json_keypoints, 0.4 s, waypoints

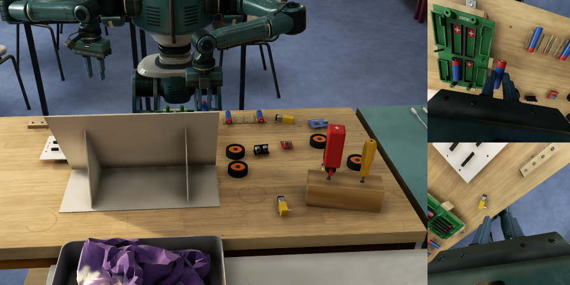R 320 -251 172, 0 0 -100, -43 -91 1, 35. L 430 95 110, -1 1 -100, 0 100 1, 17. Base. Camera 1807 39 844, -84 5 -54, 6 100 0
{"right": {"points": [320.7, -250.5, 292.2, 332.2, -226.1, 172.0, 308.8, -276.0, 172.3]}, "left": {"points": [430.5, 94.6, 230.0, 429.9, 114.1, 110.2, 429.8, 76.8, 109.9]}, "base": [0.0, 0.0, 0.000]}

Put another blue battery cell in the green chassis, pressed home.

{"right": {"points": [320.8, -250.7, 292.3, 332.4, -226.2, 172.2, 308.9, -276.1, 172.4]}, "left": {"points": [465.4, 25.6, 221.9, 465.5, 42.8, 102.0, 465.4, 9.1, 101.9]}}
